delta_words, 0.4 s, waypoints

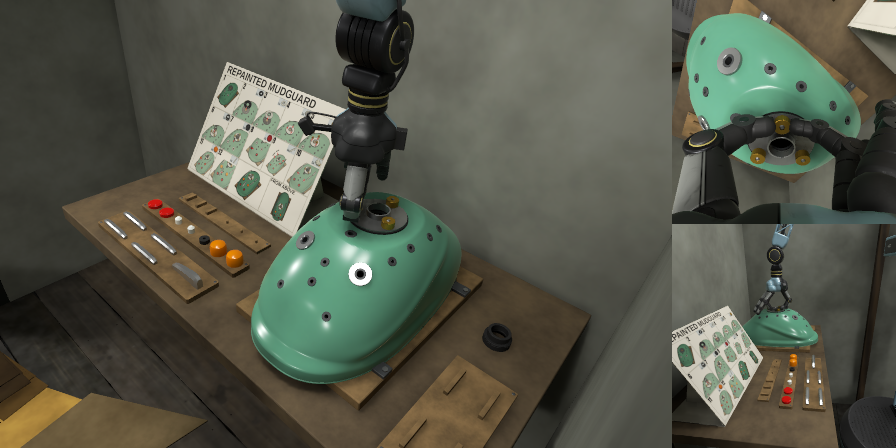R 64 426 669, 0 100 0, 20 0 98, 15, tips 0 -22 157, 30 119 162, 0 16 159, -30 119 162. Base. Camera 626, 4 57 82, 100 -7 0

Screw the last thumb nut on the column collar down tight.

R right 1 up 1 near 1 cw 22 close 15t500509496i500493505m500485492r500493505 B500500500
